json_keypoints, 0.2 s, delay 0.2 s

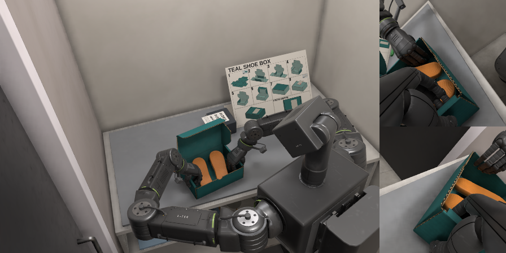R 457 -81 35, -1 -8 -100, 14 99 -8, 6, tips 13 26 104, 18 45 105, 3 46 105, -11 47 102, -23 44 92. L 484 132 82, 3 10 -99, 17 98 10, 18, tips 13 -24 105, 18 -54 105, 4 -54 105, -10 -55 102, -23 -57 92. Base. Camera -301 579 1203, 64 -38 -67, -57 -81 -9
{"right": {"points": [458.1, -71.7, 155.0, 455.2, -94.3, 36.5, 458.8, -68.4, 34.4], "thumb": [12.5, 26.3, 104.4], "index": [17.9, 44.8, 105.5], "middle": [3.2, 45.6, 104.9], "ring": [-10.8, 47.0, 101.8], "little": [-23.4, 44.1, 91.9]}, "left": {"points": [481.2, 120.3, 201.6, 487.6, 150.5, 84.1, 481.2, 113.6, 80.3], "thumb": [12.7, -24.0, 104.7], "index": [17.7, -54.2, 105.0], "middle": [3.6, -54.3, 105.0], "ring": [-10.5, -54.9, 101.9], "little": [-22.7, -56.8, 91.5]}, "base": [0.0, 0.0, 0.000]}

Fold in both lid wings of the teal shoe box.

{"right": {"points": [458.1, -72.1, 154.5, 455.6, -91.6, 35.7, 458.4, -71.8, 34.0], "thumb": [17.7, 62.3, 85.1], "index": [15.9, 27.5, 96.0], "middle": [3.8, 35.9, 99.8], "ring": [-9.8, 43.0, 100.8], "little": [-22.4, 41.1, 91.2]}, "left": {"points": [481.5, 120.0, 226.5, 487.5, 150.4, 109.1, 481.1, 113.4, 105.2], "thumb": [12.4, -23.4, 104.7], "index": [17.0, -53.8, 105.7], "middle": [3.7, -54.4, 105.0], "ring": [-10.5, -55.0, 101.9], "little": [-22.7, -56.9, 91.5]}, "base": [0.0, -0.1, 0.000]}
